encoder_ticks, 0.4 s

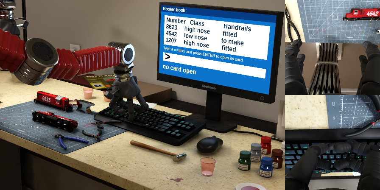R joints 60 28 -37 44 -136 77 93, 704 -400 41, 25 0 -97, 2 100 0, 0, tips 0 0 147, 18 11 109, -18 11 108, -18 -11 108. L joints 91 9 -86 91 -92 93 -9, 468 -50 214, 0 0 -100, 0 -100 0, 126, tips 18 74 147, 18 -74 147, -18 -74 147, -18 74 147. Torso joints 434. Camera -468 -1395 543, 75 61 -26, 63 -77 2
2734,2362,1628,2550,502,2920,3111,0,0,0,147,18,11,109,-18,11,108,-18,-11,108,3089,2151,1066,3078,1004,3111,1950,126,18,74,147,18,-74,147,-18,-74,147,-18,74,147,434

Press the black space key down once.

2738,2372,1628,2582,505,2946,3125,0,0,0,147,18,11,109,-18,11,108,-18,-11,109,3089,2151,1066,3079,1004,3111,1951,126,18,74,147,18,-74,147,-18,-74,147,-18,74,147,434
